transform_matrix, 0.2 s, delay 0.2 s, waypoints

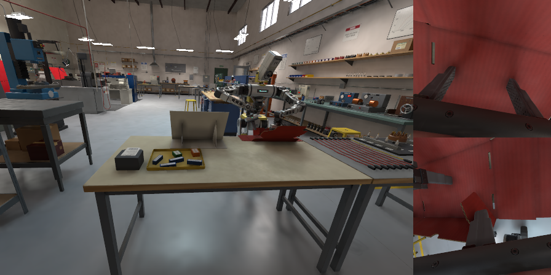R 367 -127 72, 28 37 -88, 14 -93 -35, 0. L 446 36 15, 1 0 -100, 1 -100 0, 88. Base. Camera 1845 -714 485, -94 9 -32, 8 100 5
right matrix: 0.950 0.142 0.279 0.367 0.029 -0.927 0.374 -0.127 0.312 -0.347 -0.885 0.072; gripper: 0.000
left matrix: 1.000 0.015 0.008 0.446 0.015 -1.000 0.000 0.036 0.008 0.000 -1.000 0.015; gripper: 0.088
base: 0.000 0.000 0.000

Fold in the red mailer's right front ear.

right matrix: 0.999 0.034 0.034 0.333 0.026 -0.978 0.208 -0.080 0.040 -0.207 -0.978 0.054
left matrix: 1.000 0.006 -0.003 0.443 0.006 -1.000 -0.005 0.038 -0.003 0.005 -1.000 0.002
